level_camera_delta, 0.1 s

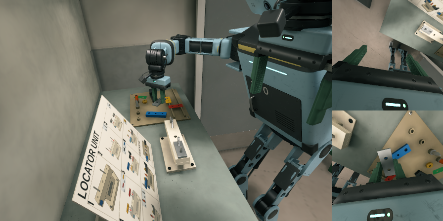R -58 432 828, -1 100 1, -85 -1 52, 31. L 194 168 300, 0 100 0, -36 0 93, 110. Base. Camera 1407, -3 51 86, 100 5 0

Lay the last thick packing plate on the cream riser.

R513486463500481499469 L500500500 B500500500
